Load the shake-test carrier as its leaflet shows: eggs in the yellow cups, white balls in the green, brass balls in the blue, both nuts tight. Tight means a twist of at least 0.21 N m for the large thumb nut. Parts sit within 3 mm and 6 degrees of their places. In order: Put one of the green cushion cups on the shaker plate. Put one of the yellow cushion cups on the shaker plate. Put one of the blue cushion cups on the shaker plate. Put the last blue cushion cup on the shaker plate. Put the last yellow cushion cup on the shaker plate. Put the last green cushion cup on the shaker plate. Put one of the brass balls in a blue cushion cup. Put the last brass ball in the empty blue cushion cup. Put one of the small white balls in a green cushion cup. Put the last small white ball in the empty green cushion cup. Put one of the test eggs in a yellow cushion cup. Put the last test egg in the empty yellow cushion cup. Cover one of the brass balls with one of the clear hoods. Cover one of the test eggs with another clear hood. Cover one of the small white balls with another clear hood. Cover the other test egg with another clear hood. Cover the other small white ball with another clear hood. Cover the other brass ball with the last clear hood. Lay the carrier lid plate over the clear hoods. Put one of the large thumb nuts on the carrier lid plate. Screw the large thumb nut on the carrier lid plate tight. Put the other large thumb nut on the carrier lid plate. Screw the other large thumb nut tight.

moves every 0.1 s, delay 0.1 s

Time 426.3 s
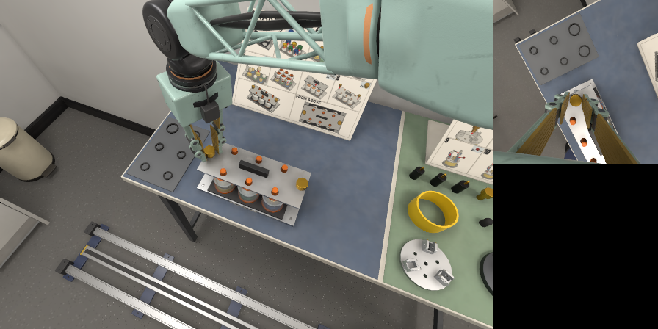C559 R474639349500600500583500556045e556518272

hold
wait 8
R500495500
R500489500
R500481500
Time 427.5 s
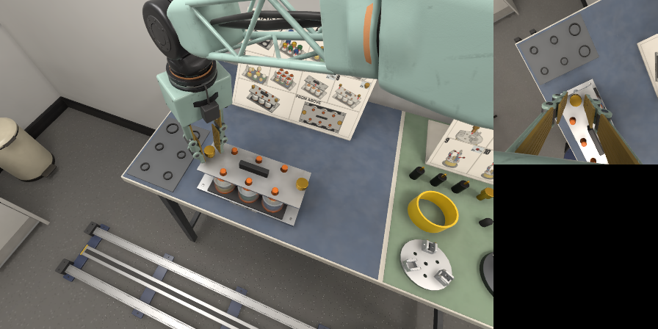C559 R474637349500600500583500556045e556518272

R500476500
R500470498
R499466496500500500516
R498465489
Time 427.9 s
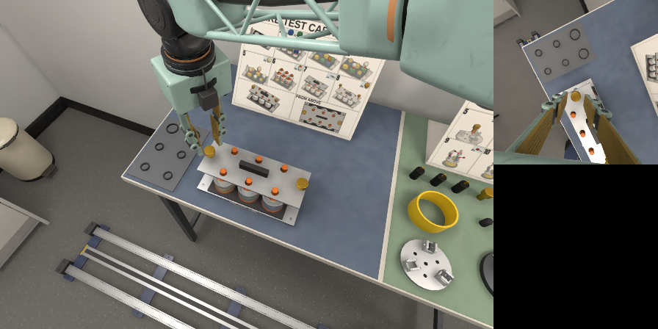C559 R474624348500600500583500556045e558513269

R496468483
R494475476
R492480471
R491483468
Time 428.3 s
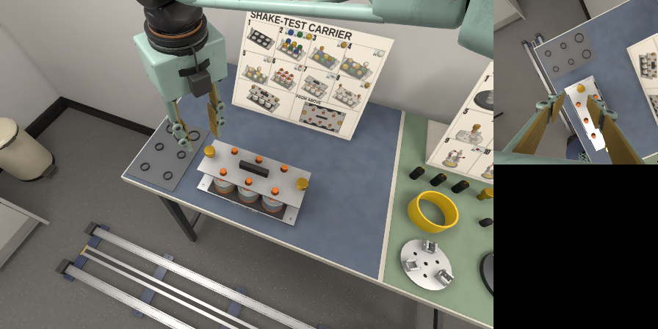C559 R472614340499600501583500556061e559506262

R491485466
R491487466
R491488466
R491488468
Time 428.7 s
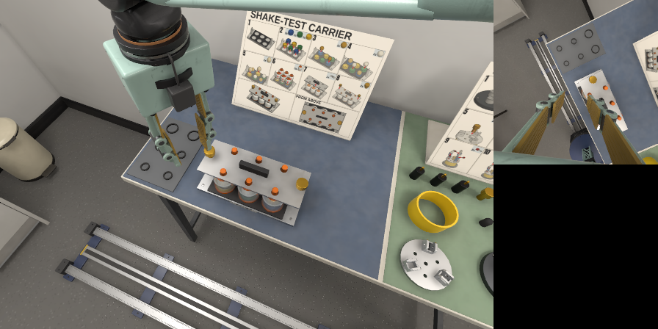C559 R468607326499600501583500556061e559499253

R492489470
R494489475
R495492479
R496494485
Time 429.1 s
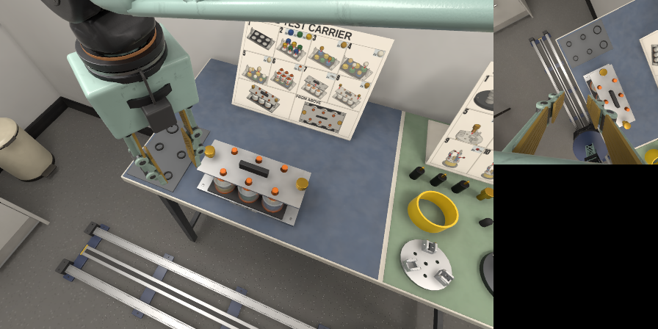C559 R464603313500600501583500556061e560495246

R496495489
hold
R499500498
hold
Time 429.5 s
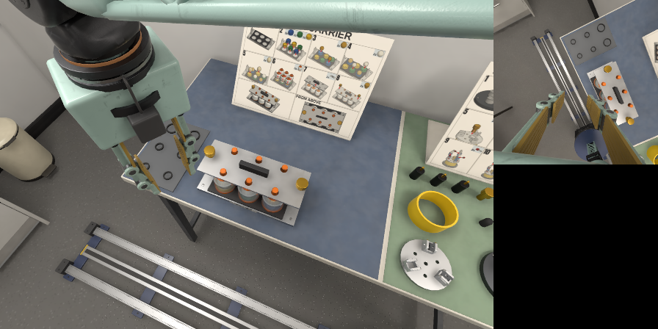C559 R463601310500600501583500556061e559494244

hold
hold
hold
hold
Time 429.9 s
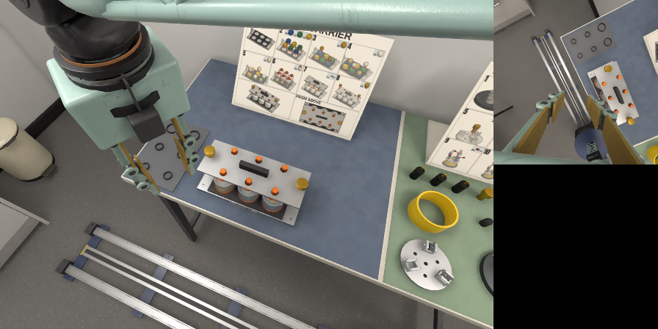C559 R463601310500600500583500556061e559494244

hold
hold
hold
hold
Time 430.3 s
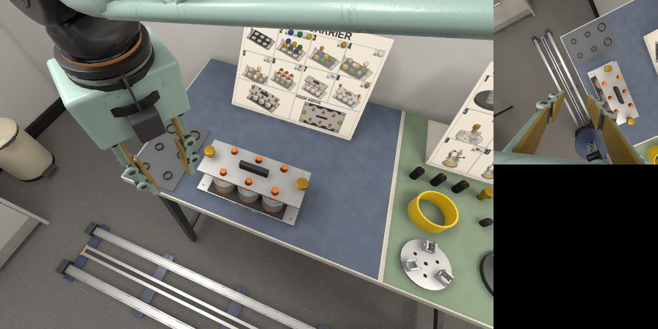C559 R463601310500600500583500556061e559494245

done
